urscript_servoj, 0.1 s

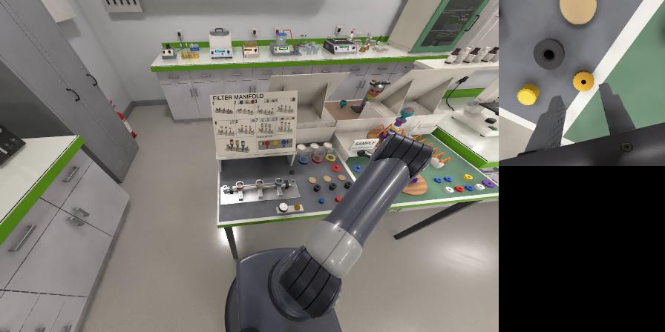R joints 51 66 48 0 65 -100, 446 -481 66, 0 0 -100, 76 -65 0, 39. Torso joints 528. Base. Head -6 49. Camera 19 143 751, 65 -7 -75, -11 -99 0
servoj([0.8933, 1.1606, 0.8369, -0.0033, 1.1413, -1.7500])
rq_move(164)
set_torso([0.528])
set_base([0.000, 0.000, 0.0000])
set_head([-0.1064, 0.8545])

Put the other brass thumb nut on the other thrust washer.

servoj([0.8919, 1.1907, 0.8272, -0.0034, 1.1208, -1.7479])
set_base([0.000, 0.000, -0.0001])
